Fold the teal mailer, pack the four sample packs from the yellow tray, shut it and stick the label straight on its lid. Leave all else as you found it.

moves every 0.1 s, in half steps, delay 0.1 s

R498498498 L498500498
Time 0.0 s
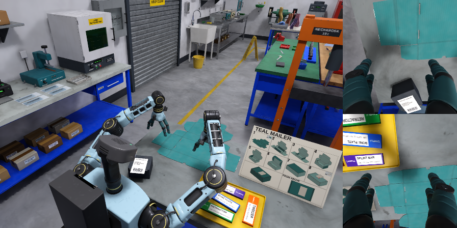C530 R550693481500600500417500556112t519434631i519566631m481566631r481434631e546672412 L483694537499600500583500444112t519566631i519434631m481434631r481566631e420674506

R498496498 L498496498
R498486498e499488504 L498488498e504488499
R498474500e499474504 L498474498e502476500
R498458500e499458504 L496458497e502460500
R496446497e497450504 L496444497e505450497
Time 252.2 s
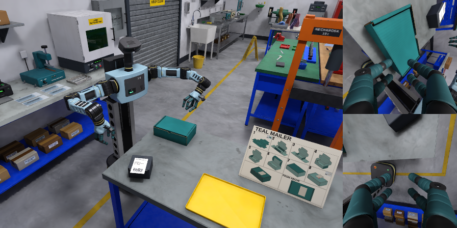C530 R414694504512597521450524417034t519475631i519525631m481525632r481475631e355658540 L532691602447574460440433456030t519523631i519477631m481477631r481524632e523660693

B505435571
B505438569
B505441566
B504444561
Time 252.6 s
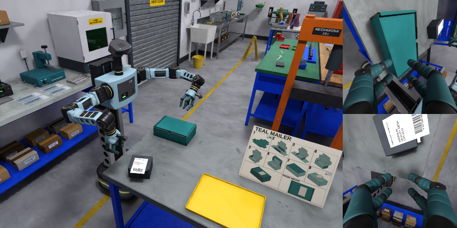C530 R433694485508597523468524408034t519475631i519525631m481525632r481475631e367658509 L527691606456574450451433444030t519523631i519477631m481477631r481524632e500660693

B504448556
B503454550
B502460544
B502467537
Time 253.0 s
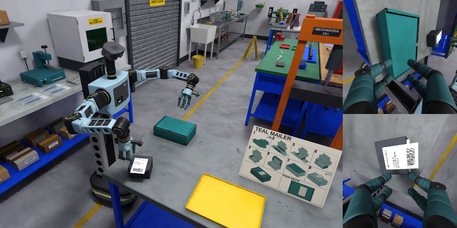C530 R450695474504597524484524404034t519475631i519525631m481525632r481475631e380658488 L523691608465574443461433437030t519523631i519477631m481477631r481524632e483660690

B501474529
B501481521
B500488512
hold
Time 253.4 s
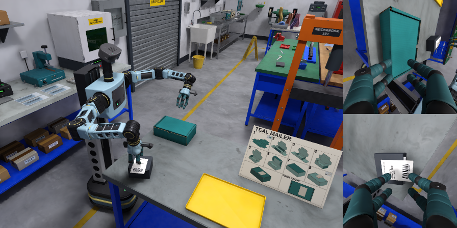C530 R459694469502597524491524403034t519475631i519525631m481525632r481475631e387658479 L521691609470574441466433434030t519523631i519477631m481477631r481524632e476660688

hold
hold
hold
hold
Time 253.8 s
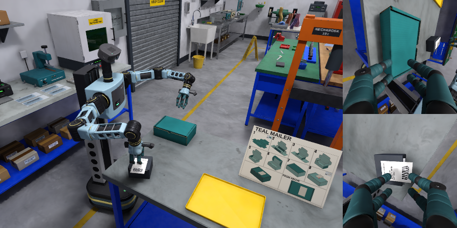C530 R459694469502597524492524403034t519475631i519525631m481525632r481475631e387658479 L521691609470574440466433434030t519523631i519477631m481477631r481524632e476660688

hold
hold
hold
R493530491510500500500 Lt500497500i500503500m500503500r500496500
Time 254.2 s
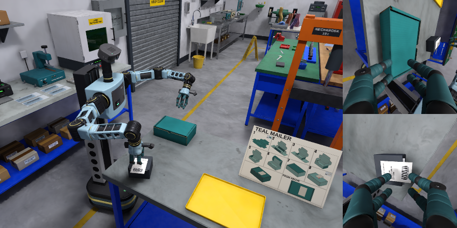C530 R459694469502597524491524403034t519475631i519525631m481525632r481475631e387658479 L521691609470574440466433434030t519523631i519477631m481477631r481524632e476660688

R489562480523502497500 Lt500494500i500505500m500506500r500493500
R486586472531502497500 Li500505500
R488588470529502496500 Lt500494500i500505500m500506500r500493500
R493580481521502497500 Lt500494500i500505500m500506500r500493500
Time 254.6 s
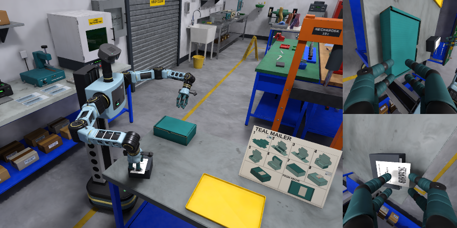C530 R457706465503593538491538408034t519475631i519525631m481525632r481475631e388660479 L521691609470574440466433434019t519517631i519482631m481483631r481517632e476660688

R497568495 Lt500494500i500505500m500506500r500493500
R500544514 Lt500495500i500505500m500506500
R500522528 Li500505500
R499506534 Lt500496499i500504499m500505498r500495498
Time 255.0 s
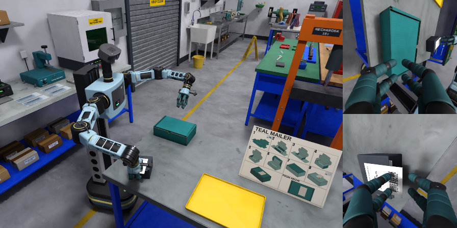C530 R457715466503591542491542410034t519475631i519525631m481525632r481475631e388662479 L521691609470574440466433434007t519510631i519487631m481489631r481510632e476660688

R499496534 Lt500500499i500503500m500501500r500500499
R500484526 Lt500501500
R501474520
R500468514
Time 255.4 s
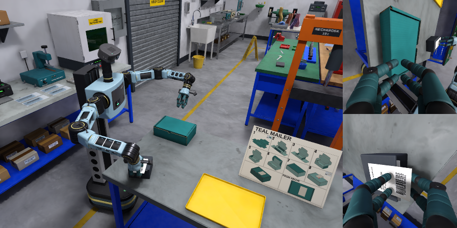C530 R457714470504591542491542410034t519475631i519525631m481525632r481475631e386662479 L521691609470574440466433434004t519510631i519490631m481490631r481510631e476660688

R498468512
R497476510
hold
hold
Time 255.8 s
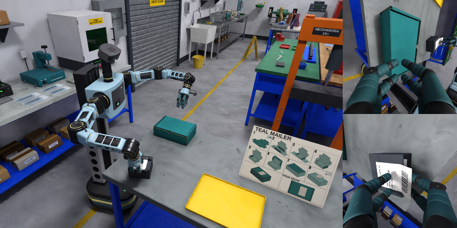C530 R457710472504591542491542410034t519475631i519525631m481525632r481475631e385661479 L521691609470574440466433434004t519510631i519490631m481490631r481510631e476660688

hold
hold
R498496498t500504500i500495500m500494500r500506500
R497496493
R497496491t500505500i500495500m500494500r500506500
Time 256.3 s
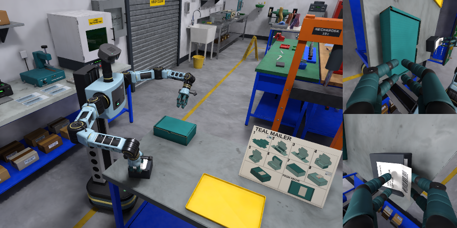C530 R457709472504591542491542410030t519477631i519523631m481523632r481477631e385661479 L521691609470574440466433434004t519510631i519490631m481490631r481510631e476660688

R497498491t500504500i500495500m500494500r500506500
Rt500504500i500495500m500494500r500506500
R498498498t500504500i500495500m500494500r500506500
R498498500t500504500i500495500m500494500r500506500
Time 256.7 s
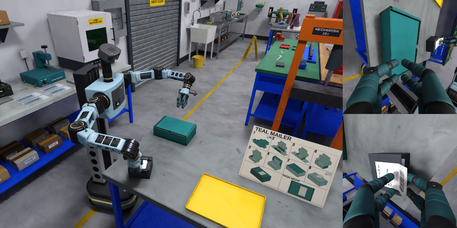C530 R457709470504591542491542410020t519482631i519518631m481517632r481483631e386661479 L521691609470574440466433434004t519510631i519490631m481490631r481510631e476660688

Rt500504500i500495500m500494500r500506500
Rt500504500i500495500m500494500r500506500
Rt500504500i500495500m500494499r500506499
Rt500504500i500495500m500494499r500506499
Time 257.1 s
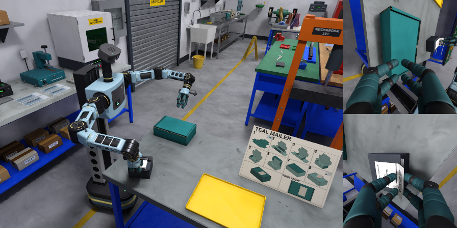C530 R457709470504591542491542410010t519487631i519513631m481510632r481490631e386661479 L521691609470574440466433434004t519510631i519490631m481490631r481510631e476660688

Rt500504500i500495500r500504500
Rt500504500i500495500r500501500
Rt500505500i500496500m500499500
Rt500503500i500499499m500498499r500502499
